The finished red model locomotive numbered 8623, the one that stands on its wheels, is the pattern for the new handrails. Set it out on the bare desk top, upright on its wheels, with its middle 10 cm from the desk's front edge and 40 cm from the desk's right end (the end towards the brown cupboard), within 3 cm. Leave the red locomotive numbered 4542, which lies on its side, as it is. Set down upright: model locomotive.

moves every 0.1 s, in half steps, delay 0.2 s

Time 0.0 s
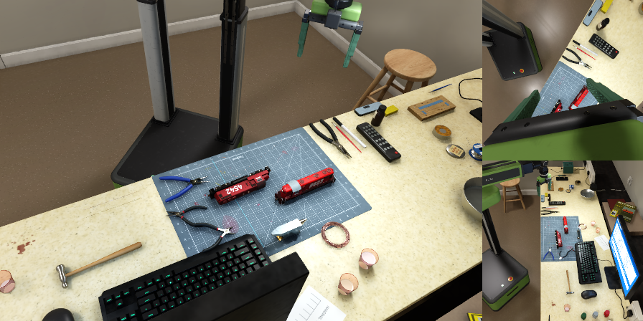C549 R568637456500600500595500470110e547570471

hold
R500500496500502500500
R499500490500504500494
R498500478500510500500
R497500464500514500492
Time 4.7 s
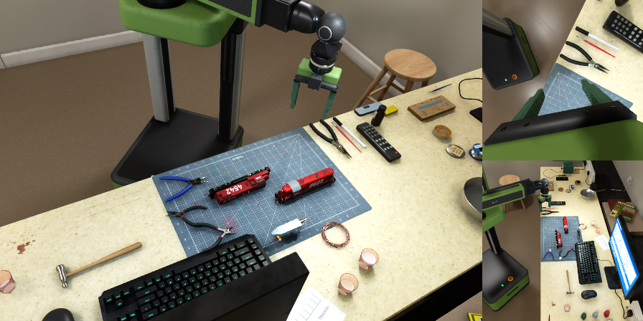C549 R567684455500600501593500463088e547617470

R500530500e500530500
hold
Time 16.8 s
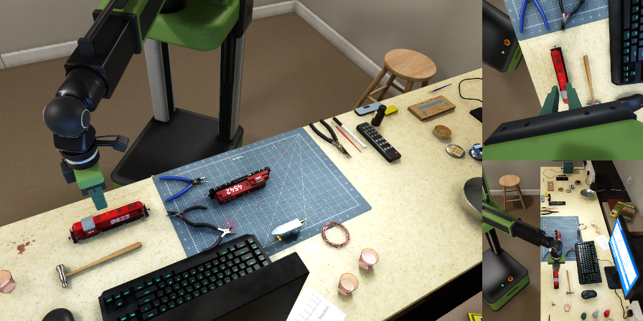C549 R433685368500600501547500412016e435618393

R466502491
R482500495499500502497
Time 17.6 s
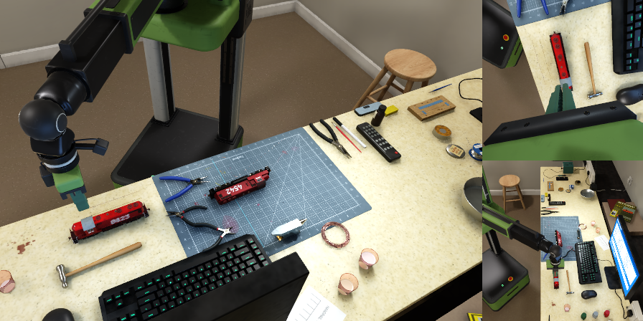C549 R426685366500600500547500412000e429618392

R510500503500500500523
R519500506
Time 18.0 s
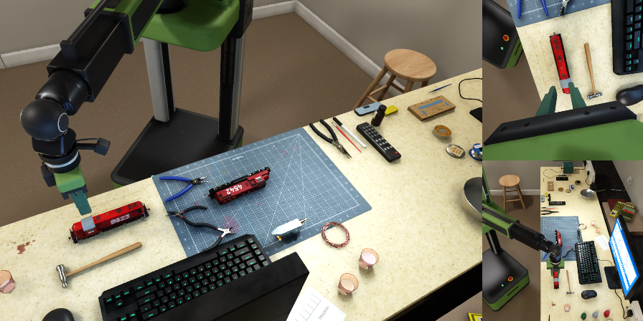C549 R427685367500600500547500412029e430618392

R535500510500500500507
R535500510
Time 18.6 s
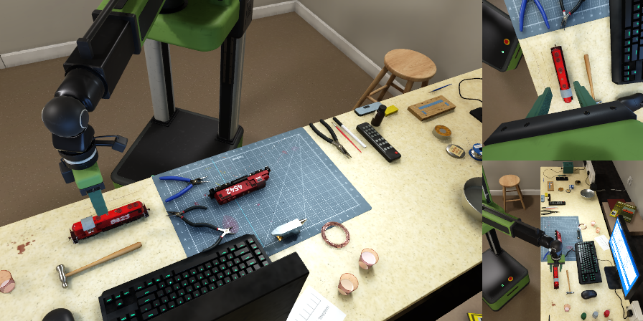C549 R435685369500600500547500412052e437618395

hold
hold
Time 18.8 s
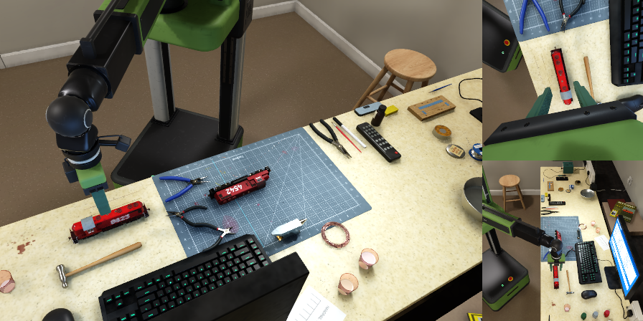C549 R437685370500600500547500412052e438618395

hold
R500506500e500506500
R500520500e500520500
R500538500e500538500
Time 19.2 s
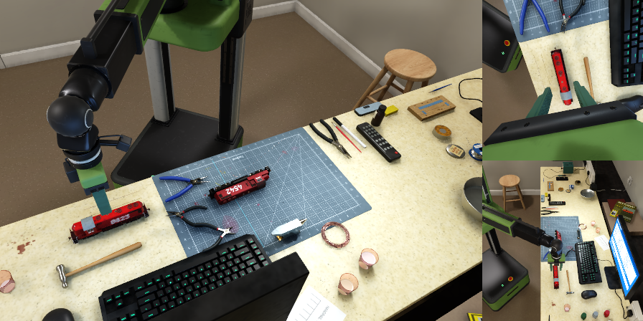C549 R437685369500600500547500412052e438618395

R500556500e500550500
R500566500e500554500
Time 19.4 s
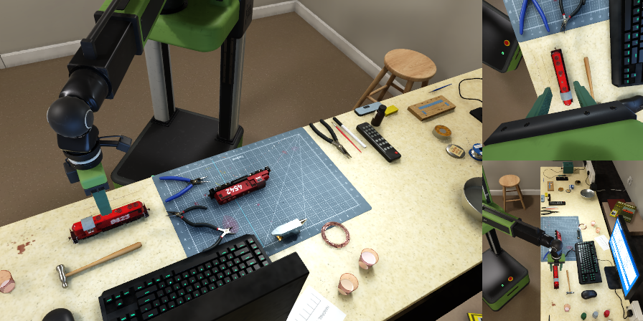C549 R437687370500600500547500412052e438621395

R500568500e500556500
R500566500e500556500
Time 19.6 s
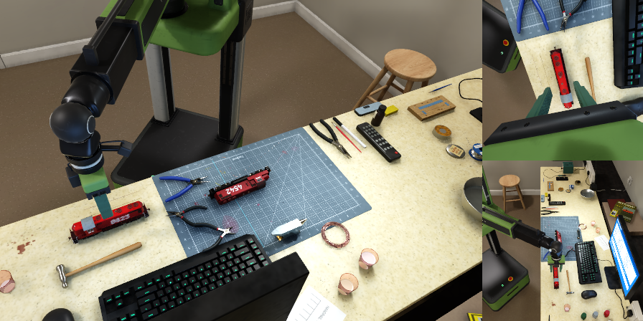C549 R437692370500600500547500412052e438626395

R500558500e500556500
R500544500e500544500
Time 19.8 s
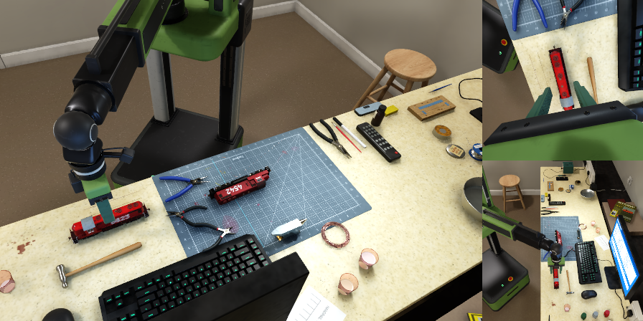C549 R437695370500600500547500412052e438628395

hold
hold
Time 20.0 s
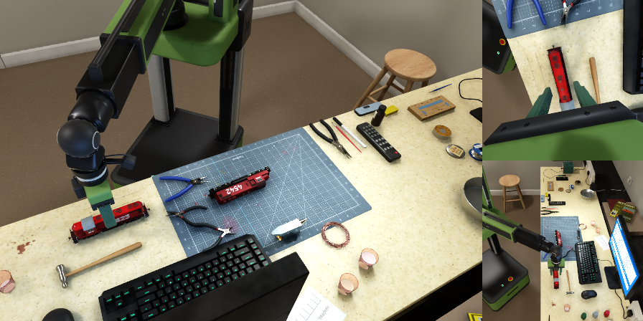C549 R437702370500600500547500412052e438635395

hold
hold
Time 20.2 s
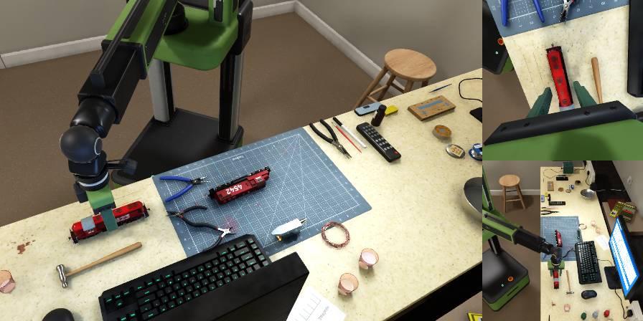C549 R437704370500600500547500412052e438636395

hold
R500500500500500500493
hold
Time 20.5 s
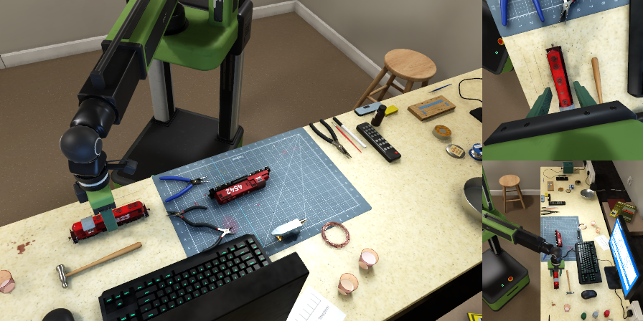C549 R437703370500600500547500412052e438636395

R500500500500500500493
hold
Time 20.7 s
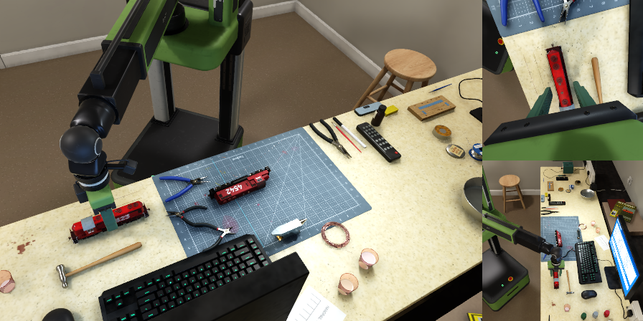C549 R437703370500600500547500412045e438636395

R498500499500500500493
hold
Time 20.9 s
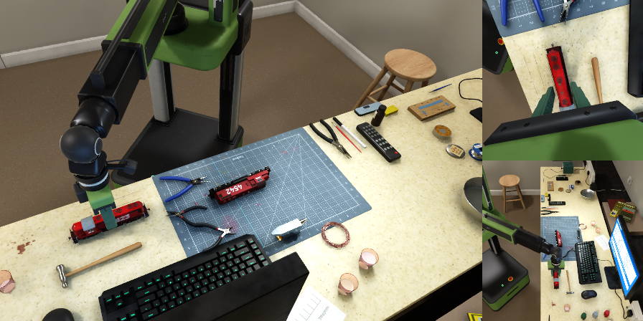C549 R437703370500600500547500412038e438636395

R500500500500500500493
hold
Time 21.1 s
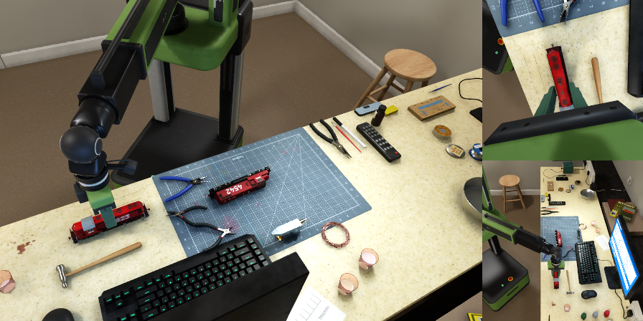C549 R437703370500600500547500412031e438636395

R500498500500500500493
hold
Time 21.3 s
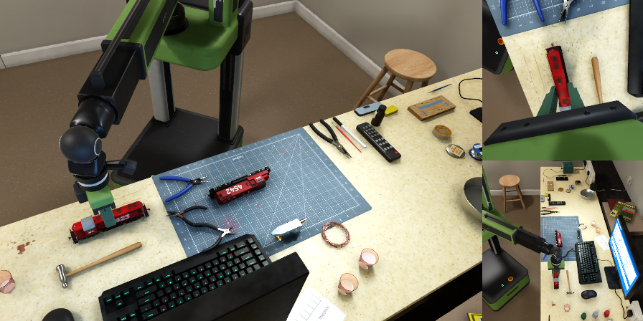C549 R436703370500600500547500412024e438636395

hold
R500500500
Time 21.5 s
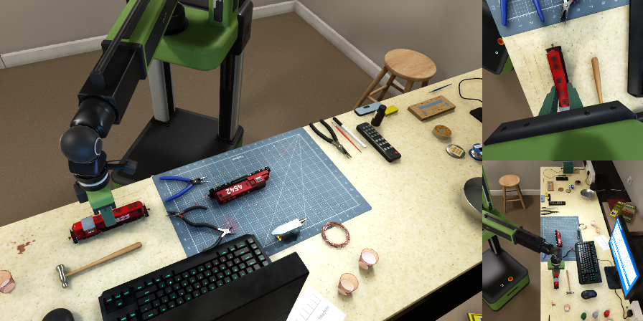C549 R437703370500600500547500412022e438636395

R500500500500500500493
hold
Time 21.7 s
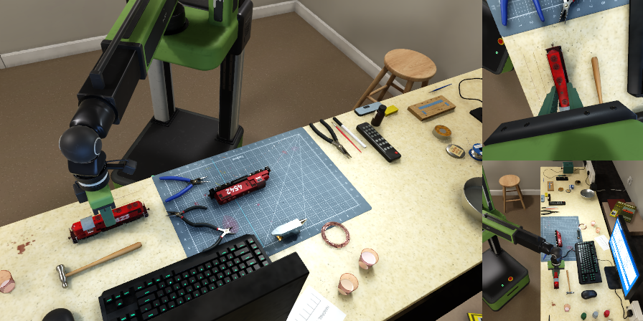C549 R436703369500600500547500412022e438636395

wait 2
R500492500e500492500
R500484500e500484500
R500480500e500482500
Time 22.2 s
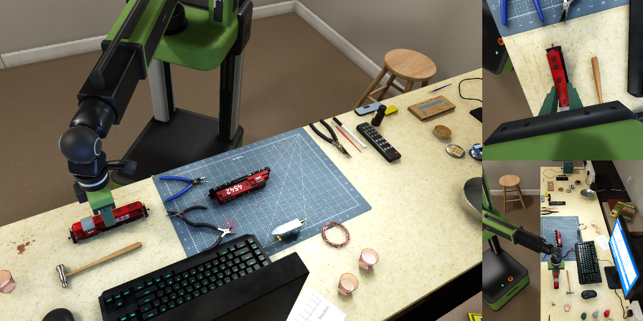C549 R436703369500600500547500412022e438636395

hold
hold
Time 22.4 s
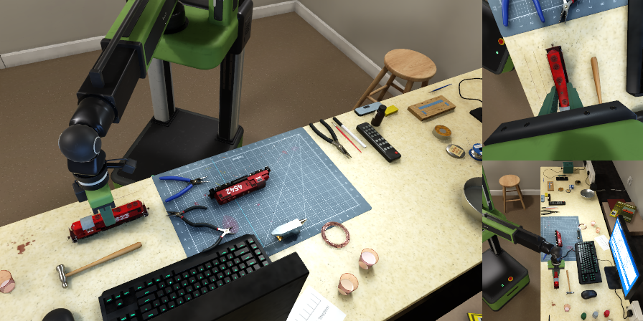C549 R436701369500600500547500412022e438634395

R500498500
hold
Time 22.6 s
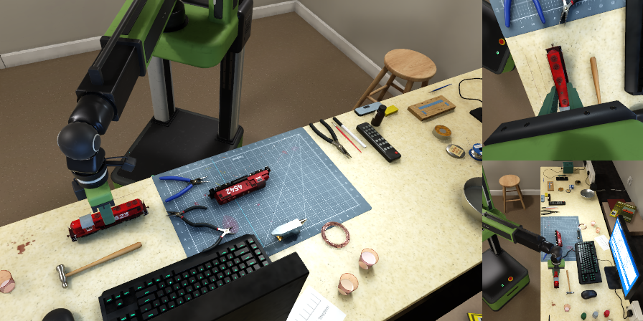C549 R436701369500600500547500412022e438634395

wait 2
R498500499
R494500499
R490500497
R486500497
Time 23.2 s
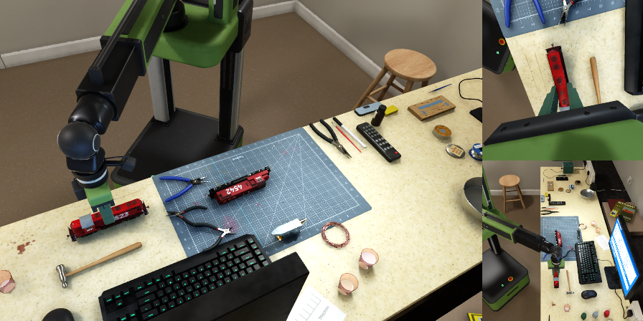C549 R436701369500600500547500412022e438633395

R481500494
R474500493
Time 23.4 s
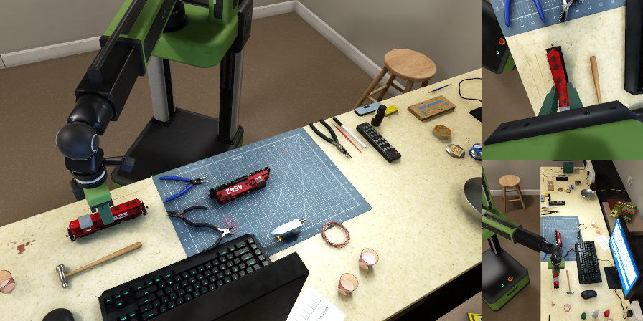C549 R435701369500600500547500412022e437633394

R469500490
R466500488
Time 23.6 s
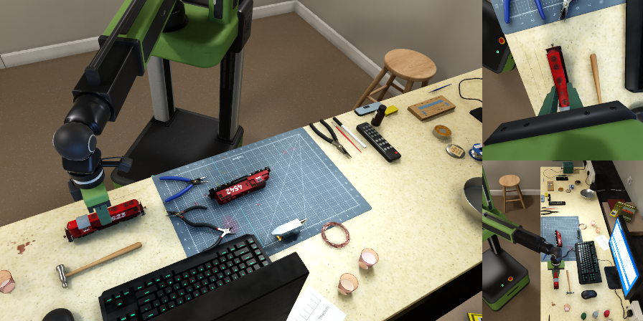C549 R434701369500600500547500412022e435633394

R464500487
R466500488
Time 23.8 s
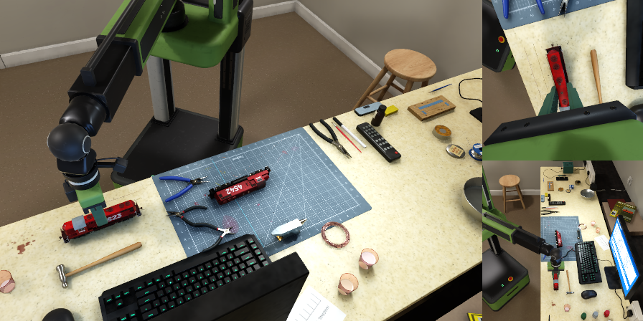C549 R431701368500600501547500412022e433633393

R469500490
R471500491
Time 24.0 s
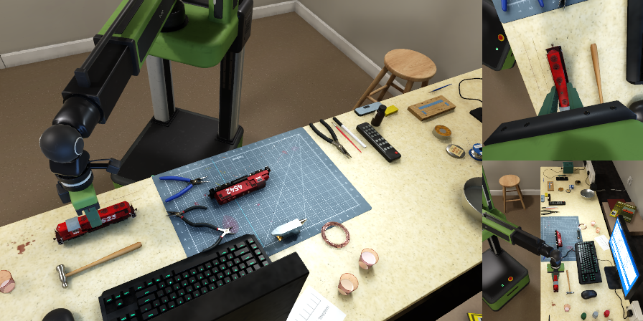C549 R428701367500600501547500412022e430633392

R474500493
R479500493
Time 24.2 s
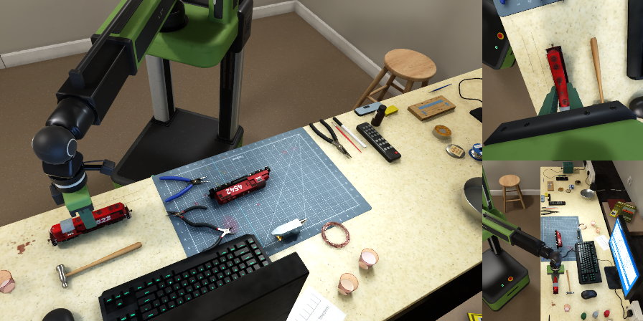C549 R426701366500600501547500412022e429633391

R484500496
R489500496
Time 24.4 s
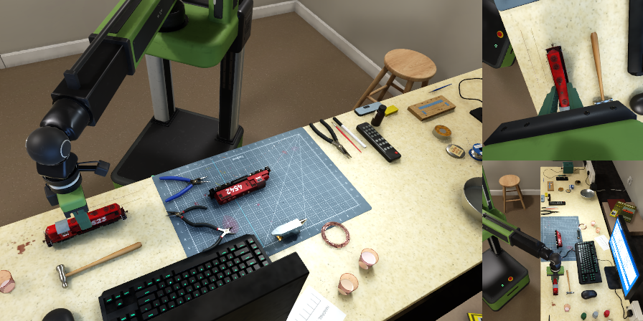C549 R423701365500600501547500412022e427633390

hold
hold
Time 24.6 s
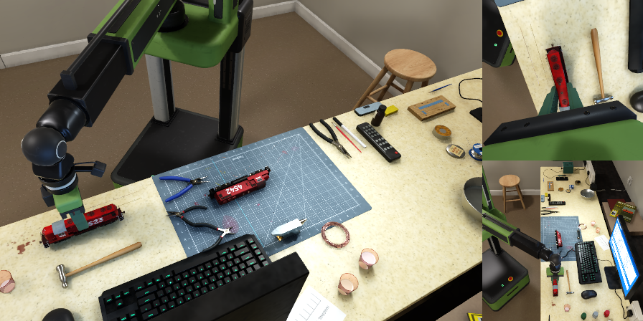C549 R421701365500600500547500412022e425633390

hold
R499500502
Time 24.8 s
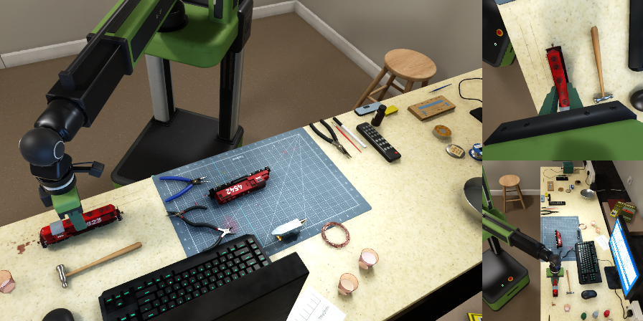C549 R421701364500600500547500412022e425633389

hold
R499502502
R500506500
R500508500
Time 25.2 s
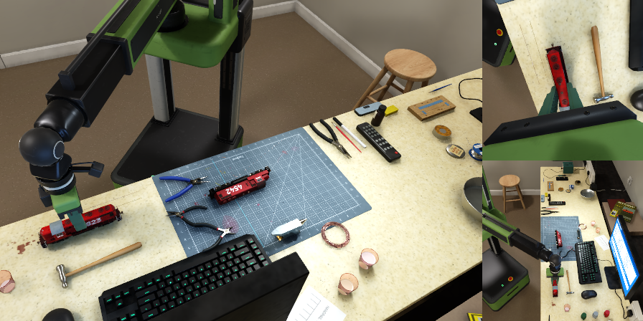C549 R421701365500600500547500412022e425634390

R500510500
R500508500
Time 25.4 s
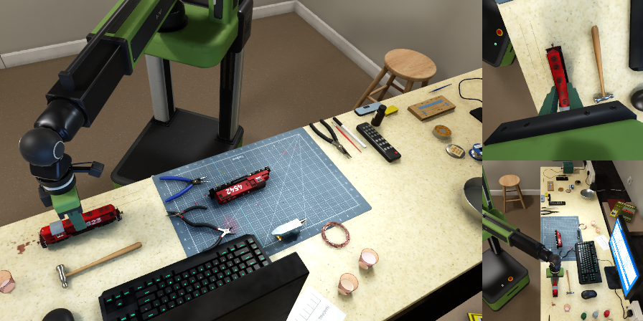C549 R421701365500600500547500412022e425634390

R500508500
R500506500
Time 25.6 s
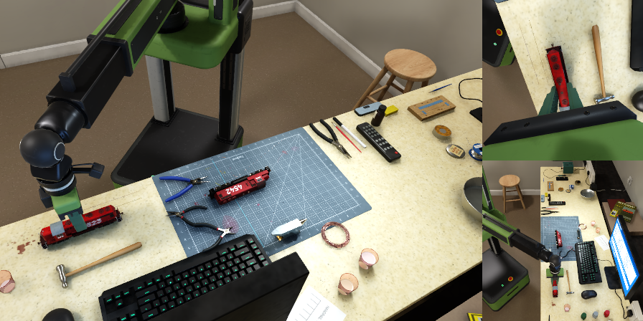C549 R421702365500600500547500412022e425635390

R500506500
hold
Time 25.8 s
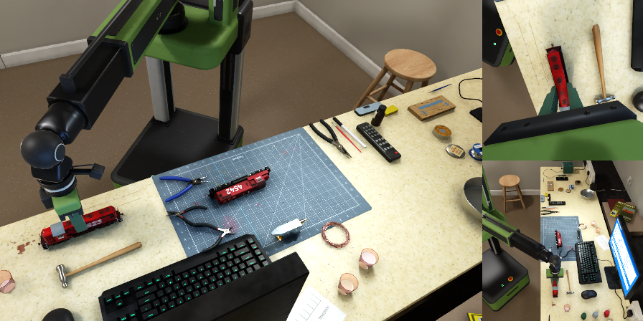C549 R421703364500600500547500412022e425635390

hold
R500498500
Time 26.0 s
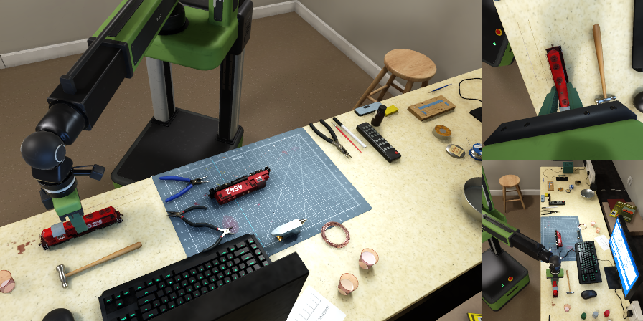C549 R421703364500600500547500412022e425636390

hold
hold
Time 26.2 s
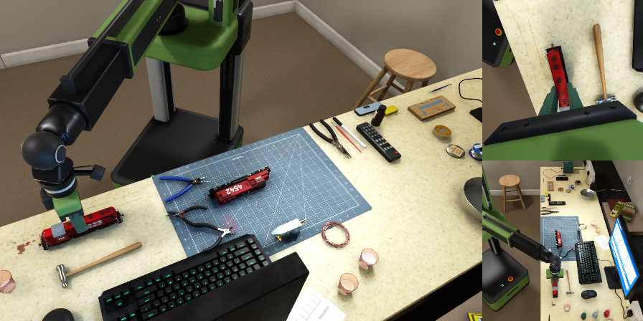C549 R421703364500600500547500412022e425636390

hold
hold
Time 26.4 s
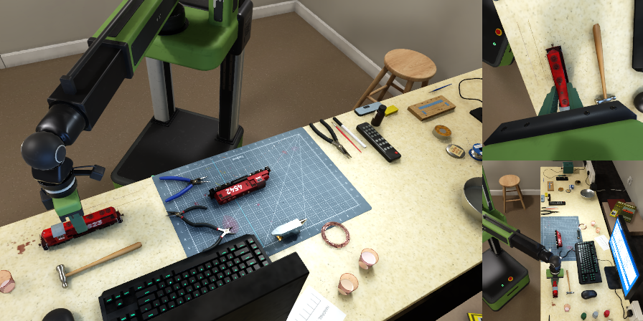C549 R421703364500600500547500412022e425636390

hold
hold
R500500500
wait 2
R500502500500500500514
R500502500500500500505
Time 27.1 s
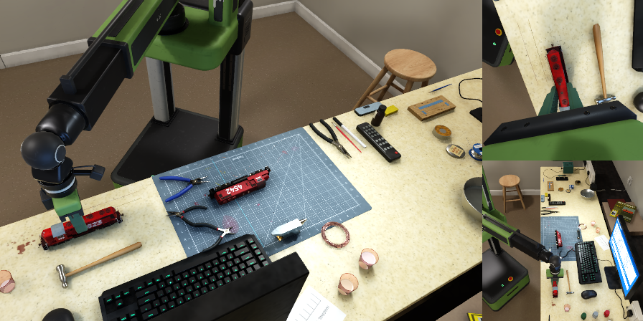C549 R421703364500600500547500412022e425636390

hold
hold
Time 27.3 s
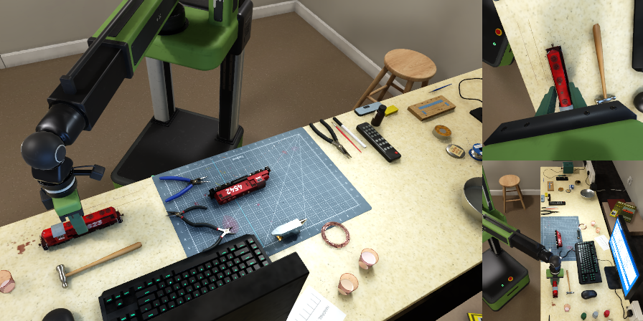C549 R421703364500600500547500412027e425636390

R500500500500500500528
hold
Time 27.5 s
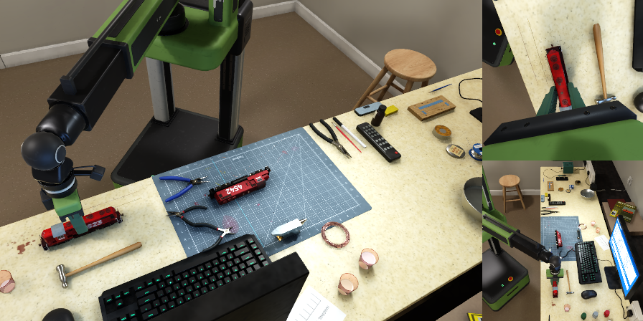C549 R421704364500600500547500412027e425636390

hold
hold
